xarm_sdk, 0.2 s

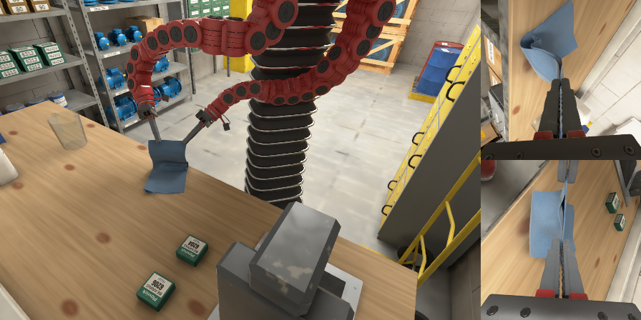R 96 -598 1026, 66 20 -72, 75 -16 64, 3. L 120 -493 1024, 32 -76 -57, 74 -18 65, 3. Camera 976 -476 1583, -77 19 -62, 22 98 2
right.set_servo_cartesian([96.4, -597.7, 1026.4, 138.5, -14.7, 91.0])
right.set_gripper_position(31)
left.set_servo_cartesian([120.2, -492.8, 1023.6, 131.0, 30.2, 46.3])
left.set_gripper_position(27)

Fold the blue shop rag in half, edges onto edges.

right.set_servo_cartesian([85.9, -594.5, 1027.9, 132.7, -9.9, 92.5])
right.set_gripper_position(41)
left.set_servo_cartesian([108.8, -491.0, 1025.6, 122.3, 20.3, 40.3])
left.set_gripper_position(34)
